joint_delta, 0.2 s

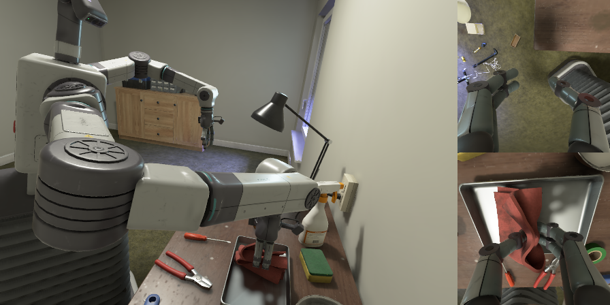R joints 110 97 -113 100 -94 77 -41, 425 -543 830, 1 0 -100, -71 -71 -1, 8, tips 0 -15 144, 12 10 146, -12 10 147. L joints 118 29 -118 82 -71 69 -89, 607 98 913, 5 -5 -100, -72 -70 0, 48, tips 0 33 145, 12 -33 147, -12 -32 147. Torso joints 204. Camera 49 -885 1297, 54 77 -35, 83 -54 9

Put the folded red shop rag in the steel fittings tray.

R534519454497490490482492t500529485i500478488m500476487 L498499500499500499499500t500501500i500500500m500500500 T501
